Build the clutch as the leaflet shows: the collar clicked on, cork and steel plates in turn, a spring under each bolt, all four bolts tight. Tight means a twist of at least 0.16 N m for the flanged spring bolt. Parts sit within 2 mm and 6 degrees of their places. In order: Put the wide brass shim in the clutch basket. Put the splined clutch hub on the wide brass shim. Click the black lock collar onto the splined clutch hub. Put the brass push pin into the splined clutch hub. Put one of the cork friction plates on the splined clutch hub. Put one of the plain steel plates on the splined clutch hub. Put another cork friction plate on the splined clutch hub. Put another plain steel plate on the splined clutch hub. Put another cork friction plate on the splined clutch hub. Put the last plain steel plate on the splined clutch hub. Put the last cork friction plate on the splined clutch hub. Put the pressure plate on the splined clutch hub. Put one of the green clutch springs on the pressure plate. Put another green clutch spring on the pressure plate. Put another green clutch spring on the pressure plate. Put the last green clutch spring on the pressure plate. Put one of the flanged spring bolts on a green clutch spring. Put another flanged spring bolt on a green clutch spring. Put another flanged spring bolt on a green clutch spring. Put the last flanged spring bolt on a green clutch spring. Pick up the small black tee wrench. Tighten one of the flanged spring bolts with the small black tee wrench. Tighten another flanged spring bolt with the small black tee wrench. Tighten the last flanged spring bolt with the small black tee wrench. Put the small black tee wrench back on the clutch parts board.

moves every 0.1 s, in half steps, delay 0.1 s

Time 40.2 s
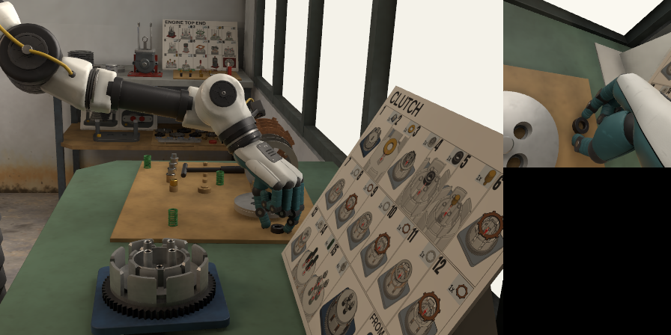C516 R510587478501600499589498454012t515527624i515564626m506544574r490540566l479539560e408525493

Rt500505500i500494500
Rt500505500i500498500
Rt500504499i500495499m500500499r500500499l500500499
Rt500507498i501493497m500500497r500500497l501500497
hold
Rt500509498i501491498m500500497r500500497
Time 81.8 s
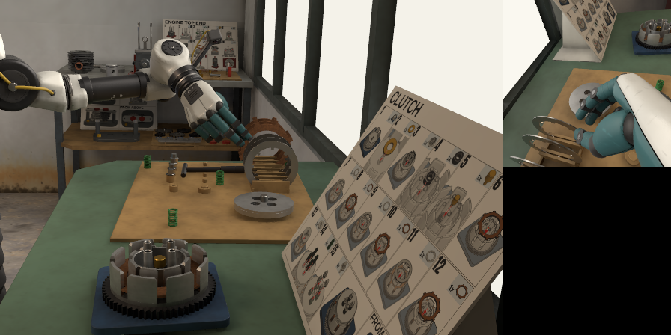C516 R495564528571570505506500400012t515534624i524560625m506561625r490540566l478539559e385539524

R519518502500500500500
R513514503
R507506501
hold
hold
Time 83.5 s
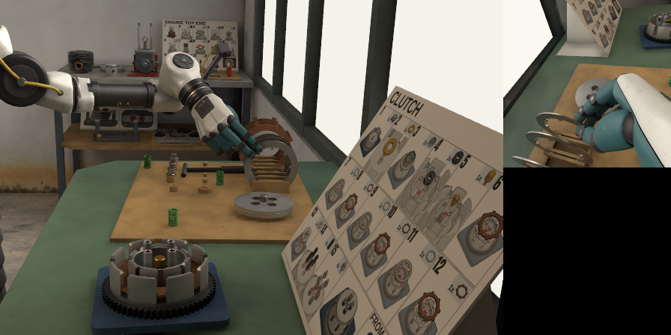C516 R499568528571570505506500400000t515540624i524552625m506553625r490540564l479539558e388538524

R498494503t502517493r500500497l501501498
R498486503l501501498
R499476502r500500497l501501498
R499460502l500500498
R496452499499500502500m500493497r500501497l500500498
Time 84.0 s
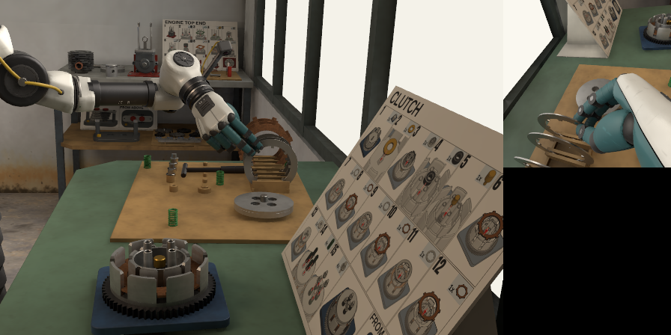C516 R499566528571570505506500400000t515540624i525552625m506552624r490540560l479540554e389537525

R497448495495496506500
R497450488490490513500r500501498l500501498
R497458475484482520500
R495468468480474528500m499492496r500501498
R493476464477470533500
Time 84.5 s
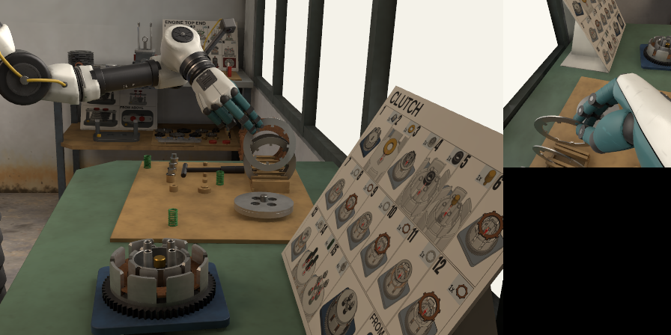C516 R498555525562578505516493402000t515541624i525551625m507553625r490541557l478541552e391537522

R491478463475466534500
R490480461474464536500
R489482463474462536500r499501499l500501499
R487484462474462536500
R487486462475460534500
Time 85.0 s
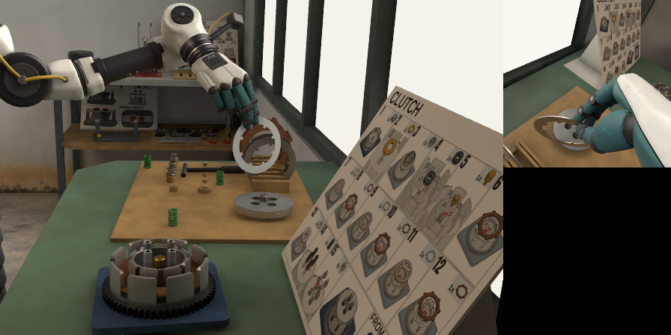C516 R496552515533594501549483415000t515541624i525551625m507553625r490542556l478542551e394537513

R486484460475458534500
R484486462477460533500
R483486461477460533500
R482488458478458534500
R480486454480458535500
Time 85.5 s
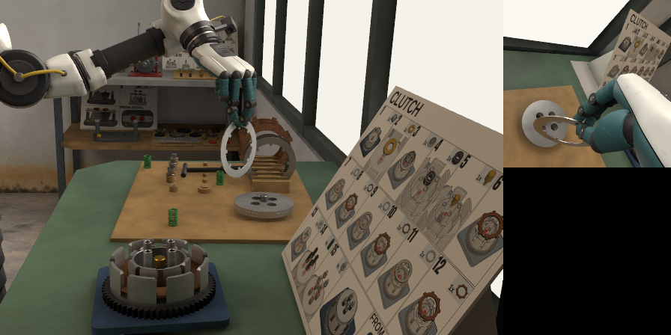C516 R491549504506599488580488442000t515541624i525551625m507553625r489543556l478542551e397535502

R480488451480458535500
R479490450480458535500
R477490446481460536500
R476492443481460536500
R475494442483460535500t503517493
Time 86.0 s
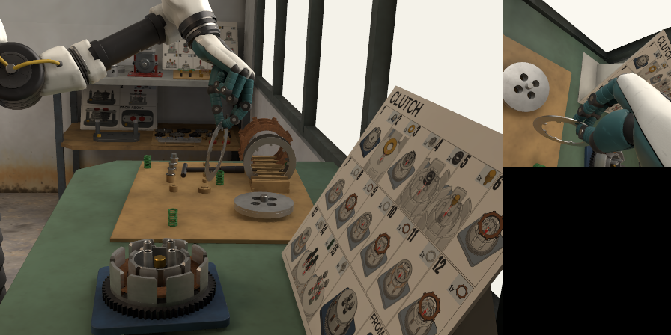C516 R485548490482593469596510475000t515541624i525551625m507553625r489543556l478542551e400531489

R473496438483460538500
R471496436483460538500
R471498436481460536500
R472502439481460536500
R473504438481458536500
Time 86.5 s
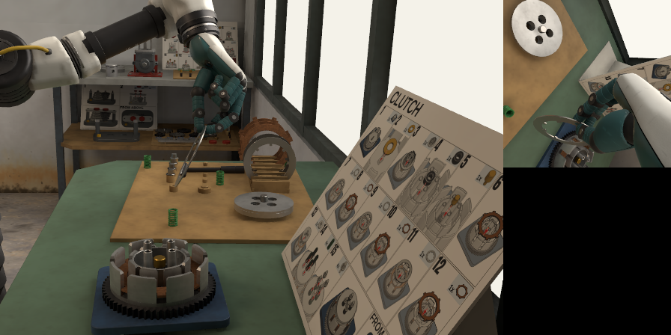C516 R478547473469578446591540506000t515541624i525551625m507553625r489543556l478542551e400527476

R475506439481458533500
R476508443482458532500
R478508444482456532500
R480508445482456532500
R481510447481456533500
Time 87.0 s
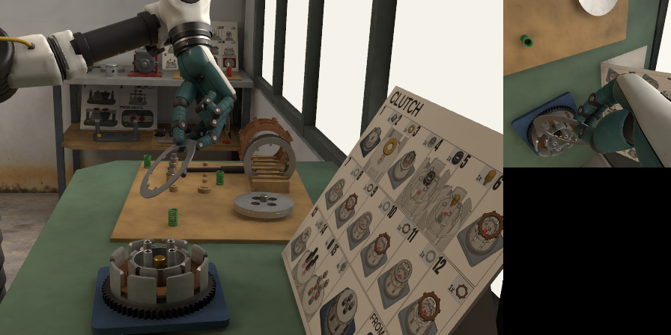C516 R473549456474559423568568529000t515541624i525551625m507553625r489543556l478542551e397524466

R483512451481456531500
R485514452482456532500
R488514454482456532500
R489514456482456532500
R488518457482456532500
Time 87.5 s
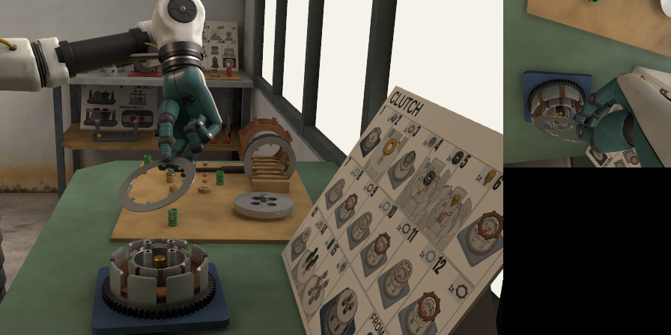C516 R470553443493540409532588536000t515541624i525551625m507553625r489543556l478542551e392524461

R488518460484458530500
R491520467486464527500
R493522474490472523500
R496528486494482513500
R497528495495490506500t504517493m498491496
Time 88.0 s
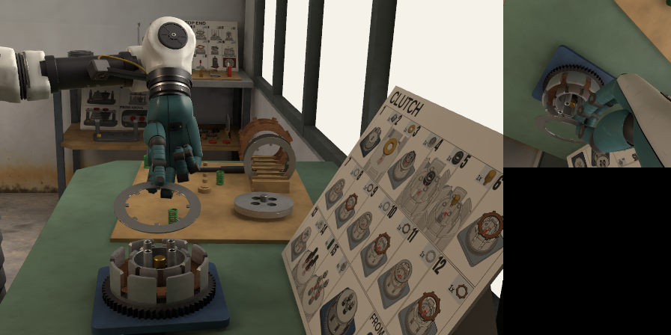C516 R468559433514530406498595530000t515541624i525551625m507553625r489543556l478542551e388525458

R497518500
hold
R499496502
hold
hold
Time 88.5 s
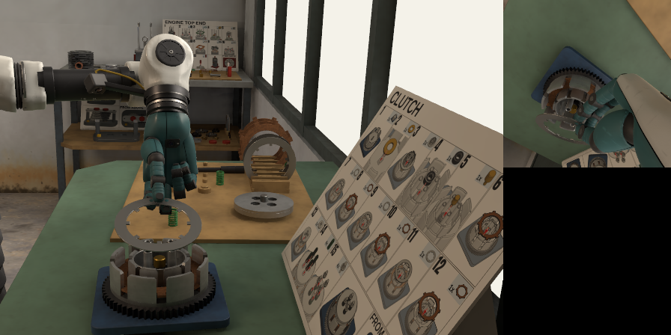C516 R468562433517529406496596529000t516540624i525551625m506552625r489543556l478542551e388526460

R500510497507500498500
R499522494512500497500
R498524493511500496500
R498516496507500498500
R500512500504500498500
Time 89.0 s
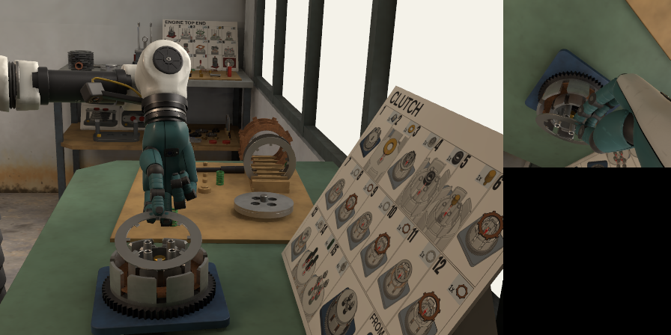C516 R469568432517535408498593536000t516540624i525551625m506552625r489543556l478542551e387525457

R500510503
R498506503
hold
hold
R499496502
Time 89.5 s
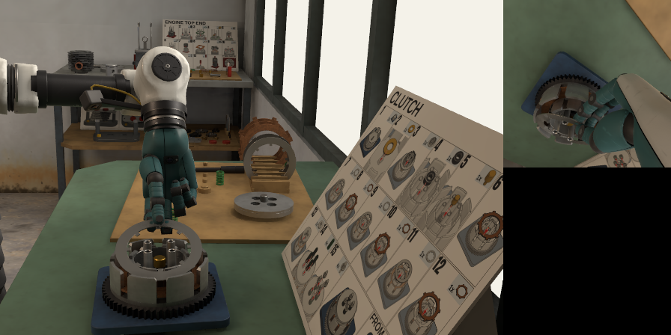C516 R469570432517536408499593536000t516540624i525551625m506552625r489543556l478542551e386525457

hold
Rt501509497i498495498m500496498
R498498503t500499500i500499500m500499500
Rt500498500i500502500m500502500
Rt500496500i500504500m500505500
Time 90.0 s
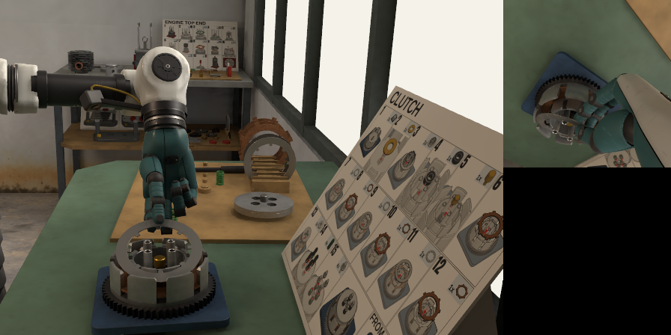C516 R469570432517536408499593536000t515538624i525552626m506553625r489543556l478542551e386525458

R498494503506500502500i500504500
R498494506518500507500
R497492508533498511500t500501500
R497492510543496514500
R497494510550496514500t500501500i500503500m500501500r500499502l500499501
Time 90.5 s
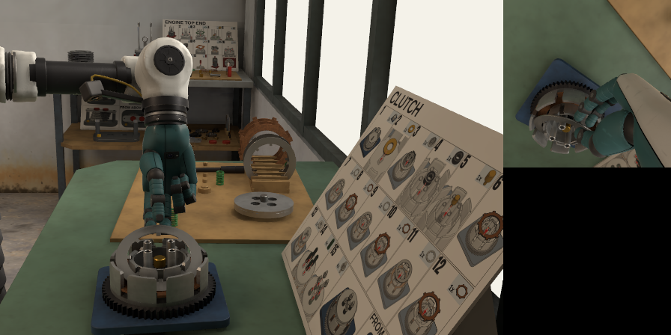C516 R468570433516554417492584554005t515536624i525556626m506557625r489543556l478542551e388518451

R497498508554498515500t500499500i499503500r500499504l500498504
R499500502556500514500r500498507l501497504
R500502497555500511500l501498505
R500504497549500509500t500499500r500499504l501499504
R500504497542500508500
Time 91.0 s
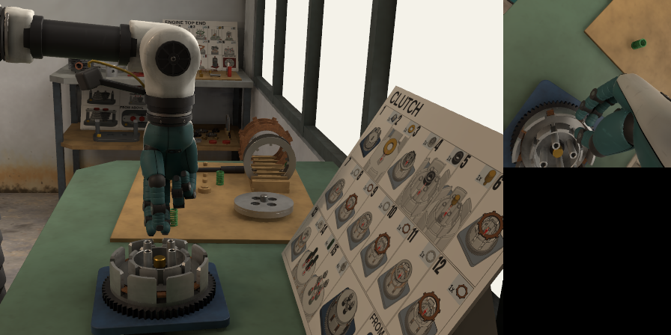C516 R468572435509587451484550585008t515535624i524559626m506558625r490540563l478539556e393505444

R498492499529500505500r500500502l500500503
R498468503514500501500r500500502
R499456507503506500500
R503460515500516500500r500500501
R510470529500528500500
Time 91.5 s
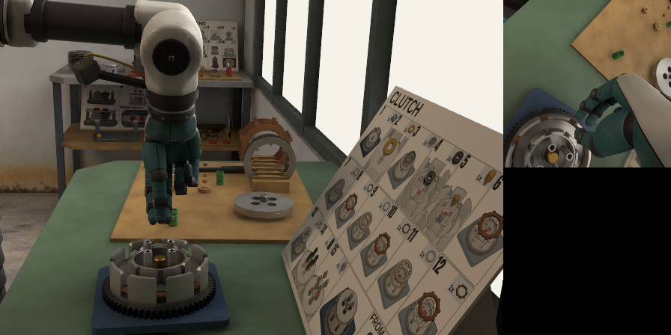C516 R469567436505593463487538592009t515535624i524559626m506558625r490540565l478539559e395501443

R518474542498538499500
R522480553498548499500
R524484560500554497500m501501500r500500501
R526486564502556497500
R528486568504556495500
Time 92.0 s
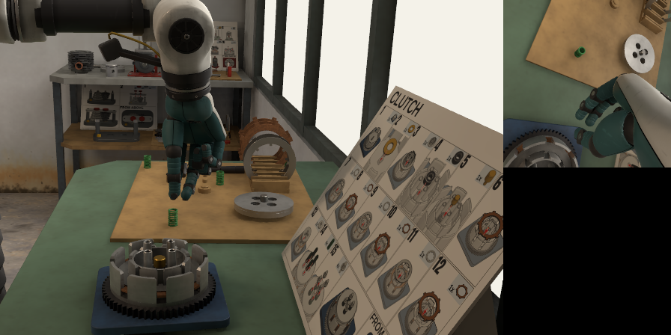C516 R474563449490593463526538589009t515535624i524559626m506559625r490540566l478539559e396503446

R530488572504556495500
R530490572505558494500
R531492576508558493500
R532492579507556491500
R534492583509556489500
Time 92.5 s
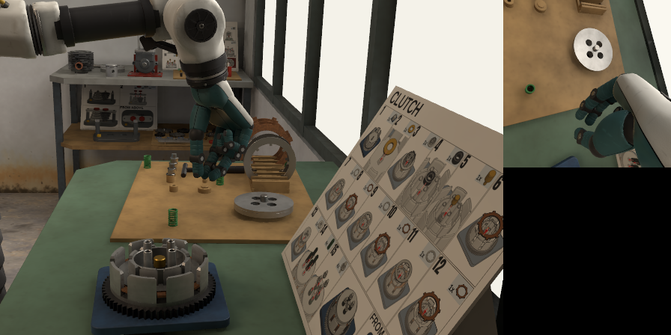C516 R483561468480595476568531566009t515535624i524559626m507559625r490540566l478539559e398512454

R534492586507556488500
R532494589507556485500
R530494590505554484500
R527494591505554484500
R525492591505554484500
